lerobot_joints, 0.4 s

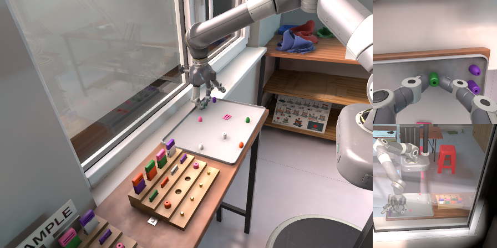R joints 53 60 65 90 144 -83 -32, 648 -149 33, -1 -5 -100, -17 -98 5, 13, tips 0 -20 176, 30 121 161, 0 16 178, -30 118 163. Torso joints 730. Camera 271 692 552, 40 -72 -56, -90 -44 -8
{"j1.pos": 53.3, "j2.pos": 60.4, "j3.pos": 65.2, "j4.pos": 89.9, "j5.pos": 143.6, "j6.pos": -83.3, "j7.pos": -31.6, "grip.pos": 8, "thumb_x.pos": 0.0, "thumb_y.pos": -20.1, "thumb_z.pos": 175.6, "index_x.pos": 30.3, "index_y.pos": 120.6, "index_z.pos": 160.6, "middle_x.pos": 0.0, "middle_y.pos": 15.8, "middle_z.pos": 178.1, "ring_x.pos": -30.3, "ring_y.pos": 118.2, "ring_z.pos": 162.7, "t1.pos": 730.1}

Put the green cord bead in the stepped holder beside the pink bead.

{"j1.pos": 53.4, "j2.pos": 59.3, "j3.pos": 65.7, "j4.pos": 89.6, "j5.pos": 145.1, "j6.pos": -84.3, "j7.pos": -31.7, "grip.pos": 6, "thumb_x.pos": 0.0, "thumb_y.pos": -18.8, "thumb_z.pos": 174.9, "index_x.pos": 30.3, "index_y.pos": 117.1, "index_z.pos": 163.2, "middle_x.pos": 0.0, "middle_y.pos": 13.4, "middle_z.pos": 176.7, "ring_x.pos": -30.3, "ring_y.pos": 120.1, "ring_z.pos": 160.3, "t1.pos": 730.2}
